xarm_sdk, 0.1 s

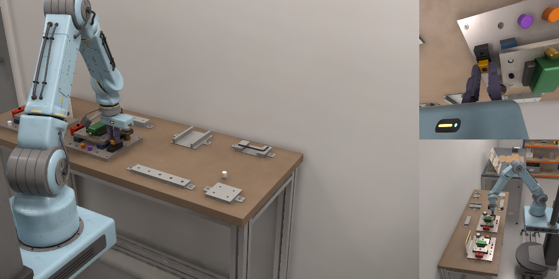R 483 149 52, -1 0 -100, 2 100 0, 14. Base. Camera -611 -850 743, 78 45 -43, 50 -87 0
arm.set_servo_cartesian([483.3, 149.0, 51.9, -180.0, -0.3, 179.0])
arm.set_gripper_position(171)
base.move(0.0, 0.0, 0.0)

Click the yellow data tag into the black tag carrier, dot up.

arm.set_servo_cartesian([482.3, 148.8, 49.6, -180.0, -0.3, 179.0])
arm.set_gripper_position(0)
